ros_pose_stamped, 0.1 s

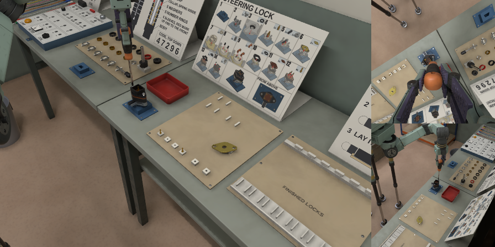R 667 9 253, 0 0 -100, 61 79 0, 31. Base. Camera 154 -678 682, 55 49 -68, 66 -75 0
pose: {position: {x: 0.6665, y: 0.0090, z: 0.2532}, orientation: {x: 0.321, y: 0.947, z: 0.000, w: 0.001}}
gripper: {position: 0.0312}
base: {forward: 0.0000, left: 0.0000, turn_left: 0.000}

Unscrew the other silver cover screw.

pose: {position: {x: 0.6665, y: 0.0090, z: 0.2472}, orientation: {x: 0.304, y: 0.953, z: 0.000, w: 0.001}}
gripper: {position: 0.0220}
base: {forward: -0.0001, left: 0.0000, turn_left: 0.000}
